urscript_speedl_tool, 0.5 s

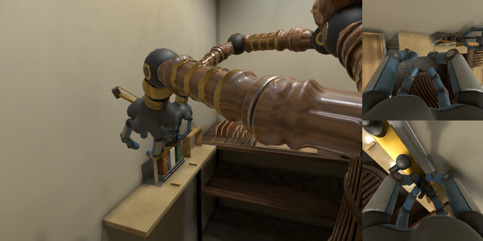R -45 396 1151, -21 97 10, 22 -5 97, 27, tips 0 -24 178, 25 -1 179, 2 23 177, -22 1 176. L -109 254 690, -25 79 56, -32 -61 72, 43, tips 0 31 179, 31 0 179, 0 -31 179, -31 0 179. Base. Camera 552, -1 27 96, 100 4 0

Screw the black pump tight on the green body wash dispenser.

speedl(in_tool([0.001, -0.001, -0.002, 0.00, -0.01, -0.54]), a=5) # right
rq_move(208) # right
set_thumb([0.000, -0.010, 0.001]) # right
set_index([0.013, -0.001, 0.003]) # right
set_middle([0.001, 0.012, 0.002]) # right
set_ring([-0.013, 0.000, 0.003]) # right
speedl(in_tool([0.000, 0.000, 0.000, 0.00, 0.00, 0.00]), a=5) # left
rq_move(199) # left
set_thumb([0.000, 0.000, 0.000]) # left
set_index([0.000, 0.000, 0.000]) # left
set_middle([0.000, 0.000, 0.000]) # left
set_ring([0.000, 0.000, 0.000]) # left
set_base([0.000, 0.000, 0.000])
